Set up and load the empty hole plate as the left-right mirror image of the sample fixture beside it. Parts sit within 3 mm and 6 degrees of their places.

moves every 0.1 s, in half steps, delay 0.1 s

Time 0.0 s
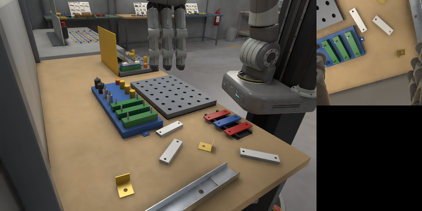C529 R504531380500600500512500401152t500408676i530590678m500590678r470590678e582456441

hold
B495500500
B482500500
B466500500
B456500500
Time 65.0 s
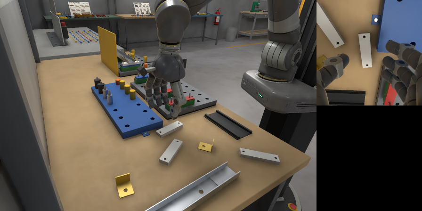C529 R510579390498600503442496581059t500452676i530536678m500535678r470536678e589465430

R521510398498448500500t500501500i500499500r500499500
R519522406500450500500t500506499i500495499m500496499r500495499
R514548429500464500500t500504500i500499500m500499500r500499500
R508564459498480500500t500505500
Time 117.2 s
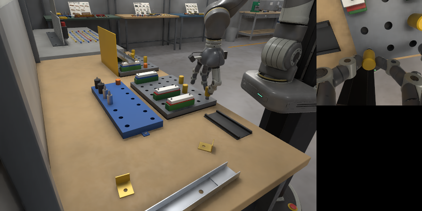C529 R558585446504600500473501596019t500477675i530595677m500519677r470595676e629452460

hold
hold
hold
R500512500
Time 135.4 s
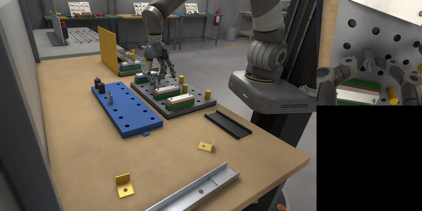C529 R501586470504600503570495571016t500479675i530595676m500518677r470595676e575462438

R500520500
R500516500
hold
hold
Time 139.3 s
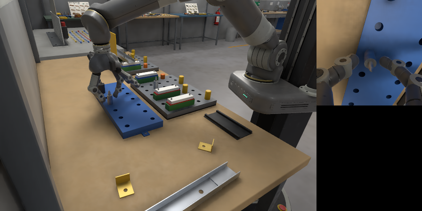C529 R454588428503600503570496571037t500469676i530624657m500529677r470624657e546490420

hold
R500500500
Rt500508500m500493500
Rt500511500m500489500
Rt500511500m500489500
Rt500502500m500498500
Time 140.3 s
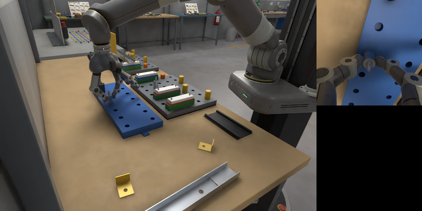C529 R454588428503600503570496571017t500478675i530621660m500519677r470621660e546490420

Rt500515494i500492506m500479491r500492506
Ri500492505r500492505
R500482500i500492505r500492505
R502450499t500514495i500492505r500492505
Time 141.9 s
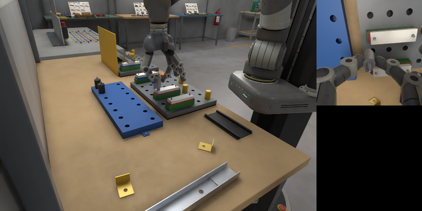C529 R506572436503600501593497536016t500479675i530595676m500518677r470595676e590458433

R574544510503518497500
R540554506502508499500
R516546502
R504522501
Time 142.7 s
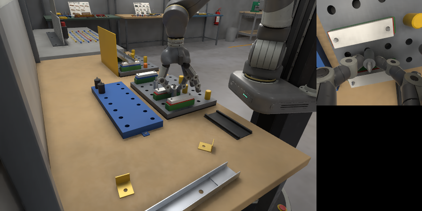C529 R520583438504600501596496526016t500479675i530595676m500518677r470595676e596455438

R499500498
R499504498498500501500
R499508498
R500510500
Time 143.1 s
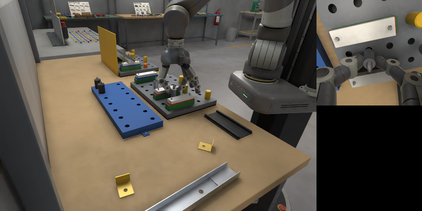C529 R520584438503600500596497526016t500479675i530595676m500518677r470595676e596455438

R500508500
hold
hold
hold
R500512500
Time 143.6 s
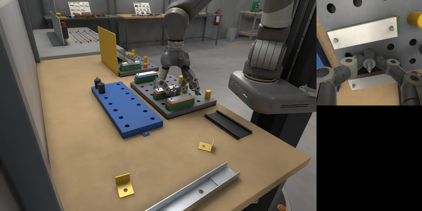C529 R519586438503600500596497526016t500479675i530595676m500518677r470595676e595455437

R500524500
R500518500
R500504500
hold
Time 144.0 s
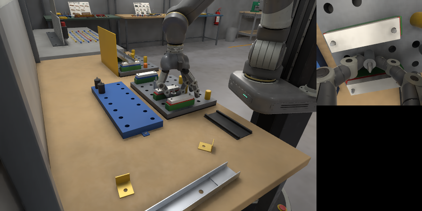C529 R519589438503600500596497526015t500480675i530595676m500519677r470595676e593456435

hold
Rt500507498m500489497
Rt500499500m500499500
Rt500498500m500501500
R500504500t500497500m500502500
Rt500496500m500503500
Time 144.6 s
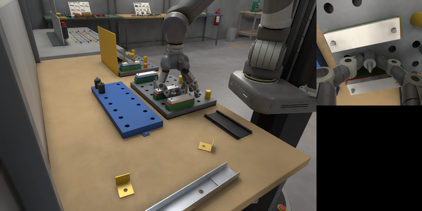C529 R519589438503600500596497526019t500478675i530595676m500521677r470595676e593456435

Rt500491500i500508496m500508500r500509496
Rt500490500i500516492m500511500r500516492
Rt500491501i500521488m500508501r500517490
Ri500519488r500516489
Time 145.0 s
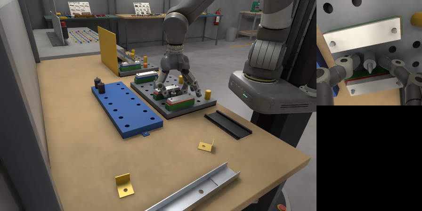C529 R519589438503600500596497526037t500470675i530606670m500530677r470606671e593456435

Ri500513490r500514490
R500482500i500508493m500501500
R500450500r500506495
R491426504500498500500r500503497
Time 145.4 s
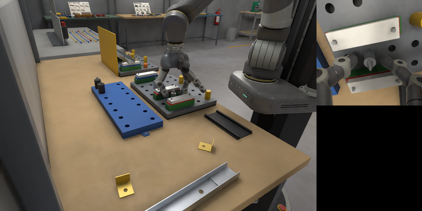C529 R519586437503600500596497526043t500466676i530622659m500532678r470622659e594456436

R471418507500492500500r500502498
R444436511500488498500i500501499
R420470515502486499500
R402496519502482499500
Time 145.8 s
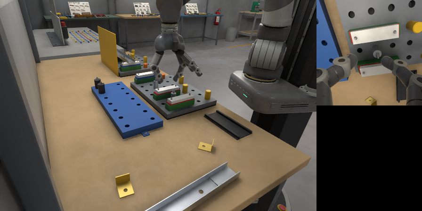C529 R513572439502600500595498531043t500466676i530624657m500532678r470624657e598454441

R394506521500482498500
R395508525500482500500
R397512524500482502500
R398512522500482502500
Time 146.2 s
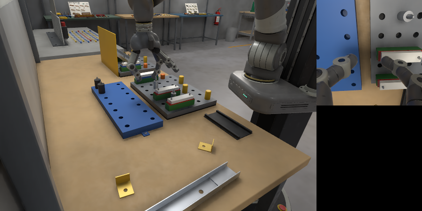C529 R488572444504600502589495546043t500466676i530625657m500532678r470624657e578463428

R395512523500482502500
R393510523500482502500
R396510519500482502500
R396510519500480502500
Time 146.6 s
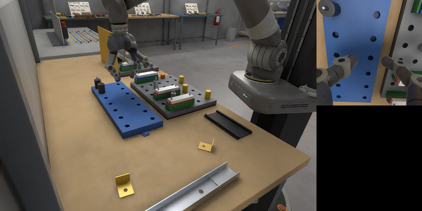C529 R465574449505600503582495558043t500466676i530625657m500532678r470624657e557476427

R396510521500480502500
R406520522500484502500
R421538517499486504500
R448550512499488504500
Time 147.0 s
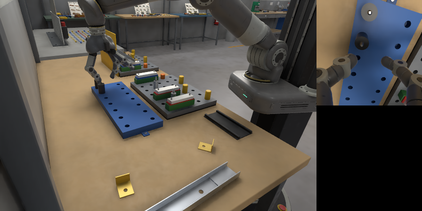C529 R443578453505600503573494568043t500466676i530625657m500532678r470624657e538493433

R478550507
R496536501
R500514500
R500502500
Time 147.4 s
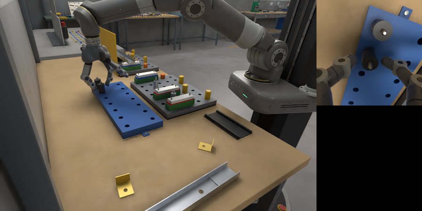C529 R439588454504600503570495571043t500466676i530625657m500532678r470624657e532502435

hold
hold
Rt500509500m500492500
Rt500502500m500498500
Rt500507498i500497503m500489497r500497503
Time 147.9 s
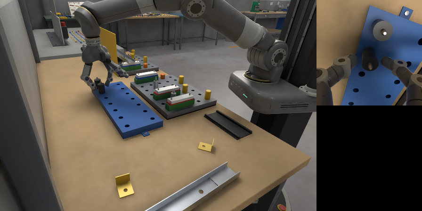C529 R439588454503600503570495571040t500467676i530625657m500531678r470624657e532502435

Rt500505500i500500501m500495500r500501500
hold
Rt500503501i500501499m500504501r500501499
Rt500501500m500498500
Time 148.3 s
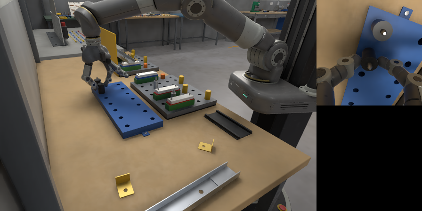C529 R439588454503600503570495571028t500474676i530624657m500525678r470625657e532502435

Rt500507497i500499501m500487496r500498502
Rt500513495i500496503m500477492r500495504
Rt500516494i500492506m500475490r500492507
Ri500492506r500492507
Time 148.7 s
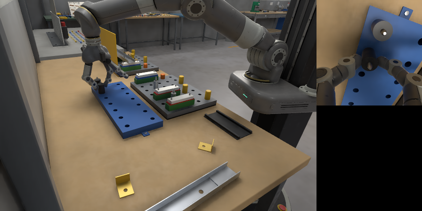C529 R439588454503600503570495571024t500476675i530621661m500523678r470621660e532502435

Rt500516494i500492506m500475490r500492506
R502482500i500492505r500493505
R504452499i500492505
R526438511i500492505r500499500
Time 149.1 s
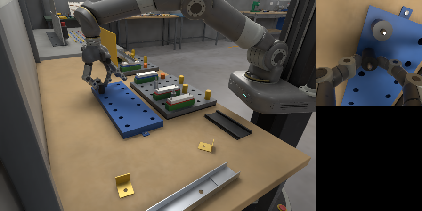C529 R439587454504600503570495571023t500476675i530611668m500523677r470609670e533501435

R561452530i500492505r500501499
R584474542i500493504
R592490546
R594500546
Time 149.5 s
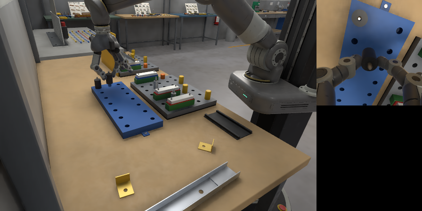C529 R448577458503600503570496571023t500476675i530602673m500523677r470603673e542487435

R593504548i500498501
R593502548
R594500546
R595498547
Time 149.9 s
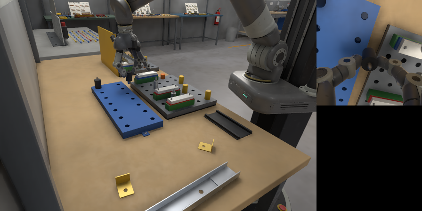C529 R471578470502600503570496571023t500476675i530598675m500523677r470603673e556474437

R594500546
R593502550
R593502550
R579510540
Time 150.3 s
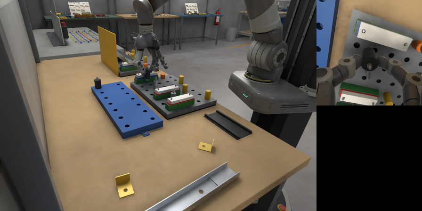C529 R492578481502600503570496571023t500476675i530598675m500523677r470603673e570464441

R554522524
R530524514
hold
R502500500
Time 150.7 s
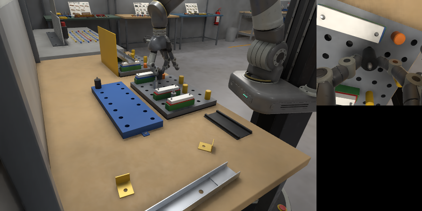C529 R505582487503600503570496571023t500476675i530598675m500523677r470603673e576460445

hold
hold
R498500500502500500500
R498504500503500503500
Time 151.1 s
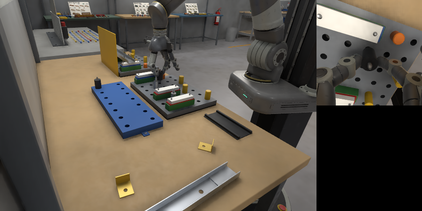C529 R505583487503600503570495571023t500476675i530598675m500523677r470603673e576460445

R499510498
R499512498
R498508500
R500502500
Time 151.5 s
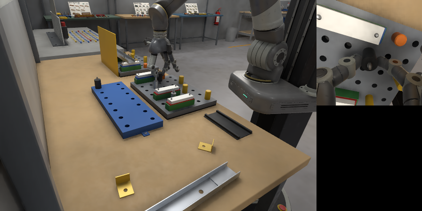C529 R505585487502600505570495571023t500476675i530598675m500523677r470603673e575461444

hold
hold
R500510500
R500520500
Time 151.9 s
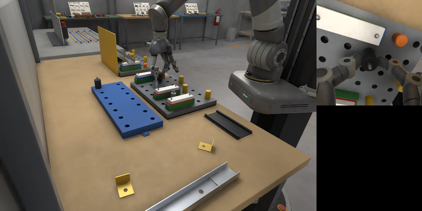C529 R505585487502600505570495571023t500476675i530598675m500523677r470603673e575461444

R500516500
hold
hold
R500502500t500512496i500499500m500481493r500504498
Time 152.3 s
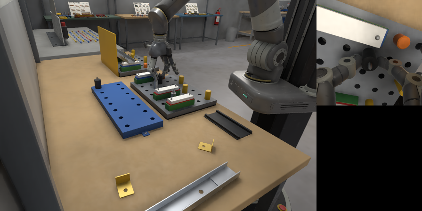C529 R505588487502600505570495571023t500476675i530598675m500523677r470603673e573462444

Rt500504499m500493498r500501499
Rt500499500i500501500m500501500r500499500
Rt500498500i500501500m500502500r500499501
Rt500497500m500503500
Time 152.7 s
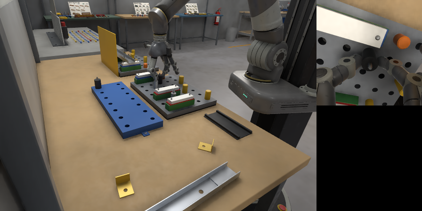C529 R505588487502600505570495571025t500476675i530597676m500524678r470604673e573462444

Rt500496500m500503500
Rt500491500i500513492m500507500r500510493
Rt500493500i500519488r500515489
Ri500520487m500504500r500514490
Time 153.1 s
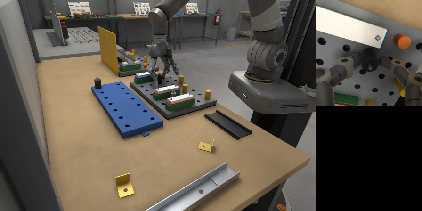C529 R505588487502600505570495571034t500471675i530601674m500529678r470605672e573462444

Ri500514490r500511491
R500494500i500508493r500508494
R500464502i500505496
R493436502i500504496r500504496
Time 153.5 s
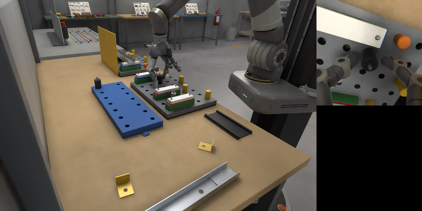C529 R505588487502600505570495571043t500466675i530621660m500532678r470620661e574462444

R465434493
R429450480i500505496
R404474474499500498500
R398492472i500503497
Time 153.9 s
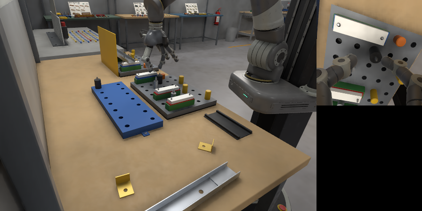C529 R497575485502600505570495571043t500466675i530622660m500532678r470624657e575461443

R398500472
R396500470
R395500467
R392500469
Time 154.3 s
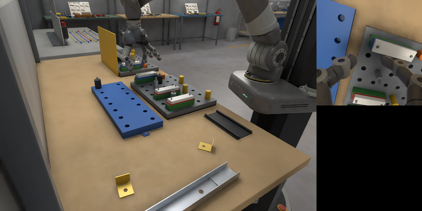C529 R477573480503600504570495571043t500466675i530625657m500532678r470624657e558472439

R394500469
R397500468498500501500
R406504472
R415508479
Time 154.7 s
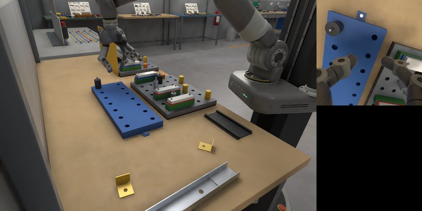C529 R451572472504600504571495571043t500466675i530625657m500532678r470624657e541488440

R424520481
R436548482
R455566489
R478564497
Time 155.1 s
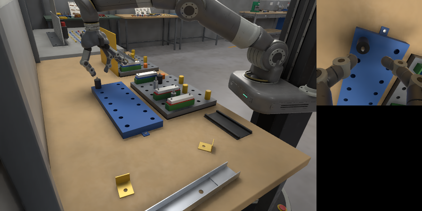C529 R434578467504600504571495571043t500466675i530625657m500532678r470624657e528506445

R494544500
R500520502
hold
R502500500500500500500
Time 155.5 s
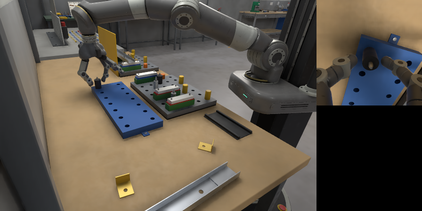C529 R431588467503600503570495571043t500466675i530625657m500532678r470624657e526511446

hold
hold
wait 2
R500500502
hold
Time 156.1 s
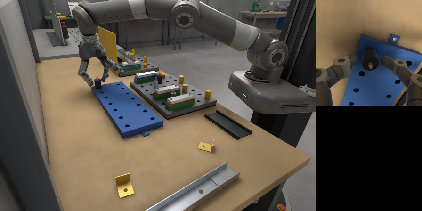C529 R431588467503600503570495571043t500466675i530625657m500532678r470624657e526511445

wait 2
Rt500506500m500493500
Rt500511500m500489500
Rt500504500m500497500
Rt500504499i500498502m500494498r500498502
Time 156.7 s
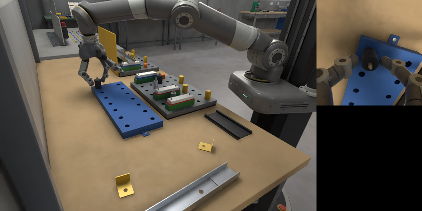C529 R431588467503600503570495571033t500470675i530625657m500527678r470624657e526511446

Rt500508497i500493506m500486495r500494505
Rt500515495i500493506m500476491r500493506
Rt500516495i500492506m500476491r500492506
Ri500492506r500492506
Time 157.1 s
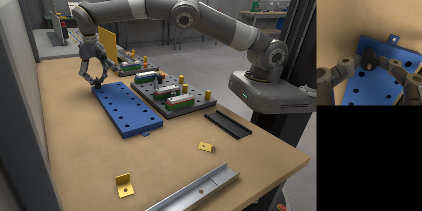C529 R431588467503600503570495571024t500475674i530620661m500522676r470620661e526511446

Ri500492506r500492506
Ri500492505r500492505
R502484500i500492505r500492505
R504454501i500492505r500492505
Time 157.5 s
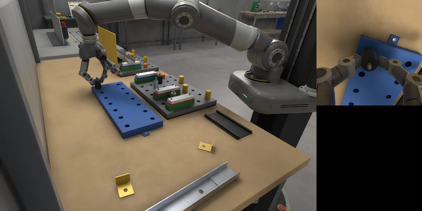C529 R431588467503600503570495571023t500476675i530610668m500522677r470610668e526511446

R518436501500504500500i500492505r500492505
R547446502500510500500i500492504r500492504
R568462501500512500500
R582470500500514500500
